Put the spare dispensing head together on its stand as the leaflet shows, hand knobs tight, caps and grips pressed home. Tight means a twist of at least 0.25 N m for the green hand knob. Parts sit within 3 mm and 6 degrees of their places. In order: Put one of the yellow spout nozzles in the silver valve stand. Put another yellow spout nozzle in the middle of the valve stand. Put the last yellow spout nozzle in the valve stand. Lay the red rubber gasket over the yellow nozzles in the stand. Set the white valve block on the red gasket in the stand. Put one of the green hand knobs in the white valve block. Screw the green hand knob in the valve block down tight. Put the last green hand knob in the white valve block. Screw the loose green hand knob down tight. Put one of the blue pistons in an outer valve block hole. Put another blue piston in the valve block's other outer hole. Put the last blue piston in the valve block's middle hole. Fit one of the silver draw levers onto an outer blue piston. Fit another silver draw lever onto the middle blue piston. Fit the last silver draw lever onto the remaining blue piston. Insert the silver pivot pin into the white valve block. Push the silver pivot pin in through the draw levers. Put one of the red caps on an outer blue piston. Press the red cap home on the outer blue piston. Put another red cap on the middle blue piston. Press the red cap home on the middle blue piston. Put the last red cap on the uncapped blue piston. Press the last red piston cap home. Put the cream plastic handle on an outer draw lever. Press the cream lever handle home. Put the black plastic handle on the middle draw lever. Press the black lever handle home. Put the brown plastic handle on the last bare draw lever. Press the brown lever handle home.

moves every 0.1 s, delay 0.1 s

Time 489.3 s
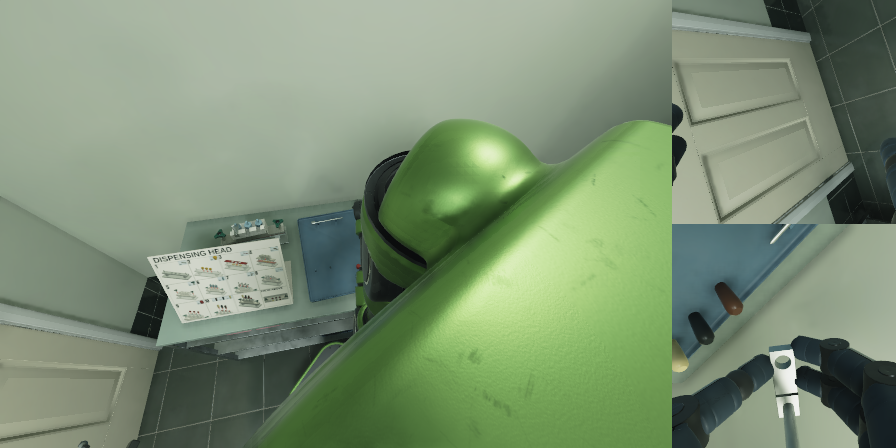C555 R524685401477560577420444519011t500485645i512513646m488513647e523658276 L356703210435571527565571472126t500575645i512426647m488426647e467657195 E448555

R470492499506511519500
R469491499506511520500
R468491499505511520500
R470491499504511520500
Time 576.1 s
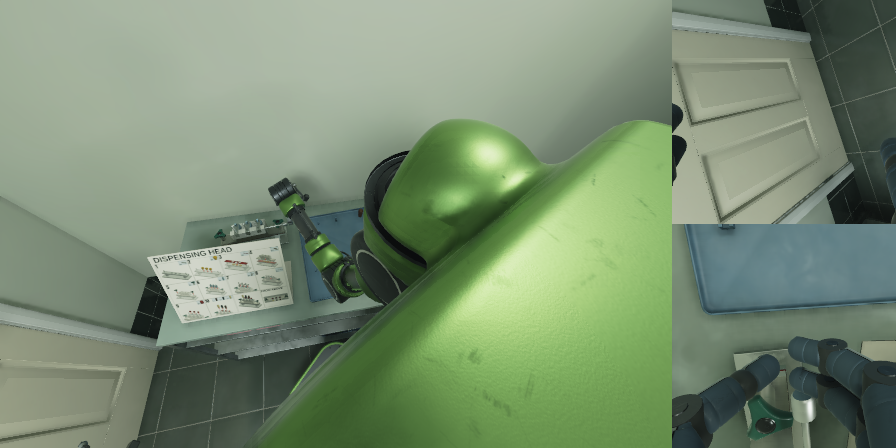C555 R453695390504600495526495404003t500490644i512510646m488509646e505654307 L357704207435571527565571473126t500575645i512426647m488426647e468659193 E448555

R497502499t500497502i500502501m500503501
R497501498500500501500
R496500498
R496499498
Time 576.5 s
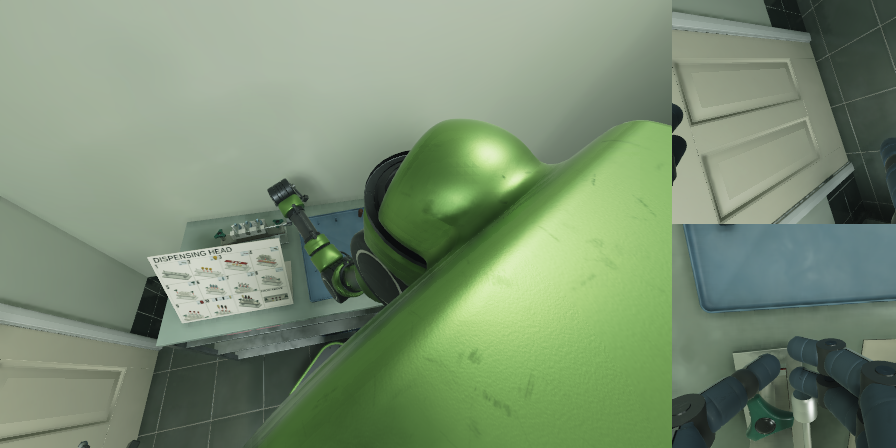C555 R452696390504600495526495404007t500488645i512512646m488511646e505654307 L357704207435571527565571473126t500575645i512426647m488426647e468659193 E448555

R495499498
R495498498
R495499497
R493499497
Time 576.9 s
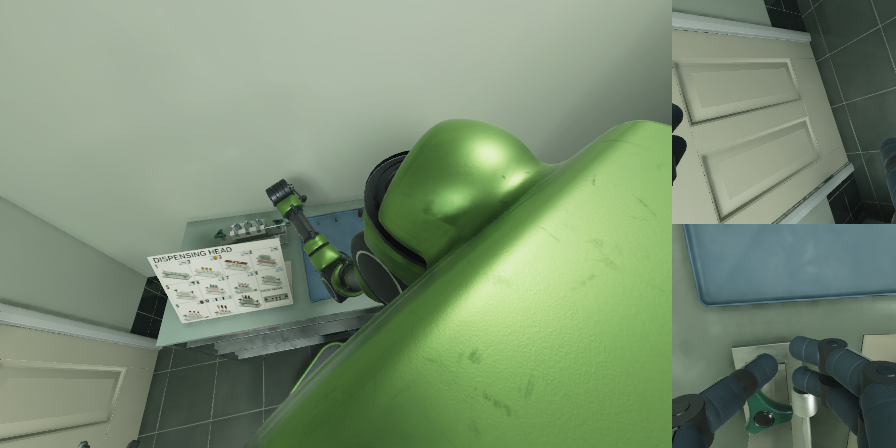C555 R450695391503600495525495403008t500487646i512512646m488512647e504652309 L356703209435571527565571472126t500575645i512426647m488426647e467657195 E448555

R492499497
R492499496
R492499496
R492499496
